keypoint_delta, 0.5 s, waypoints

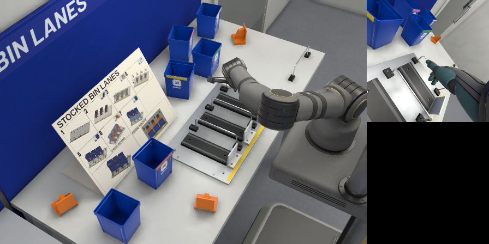R 174 1052 1080, -2 99 -11, 36 10 93, 0, tips 54 81 67, 19 67 88, 4 71 93. Base. Camera 1159, -1 74 68, 100 1 0

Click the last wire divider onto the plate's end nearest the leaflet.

R638489628531500505505500506t501500500i500500500m500500500 B500500500
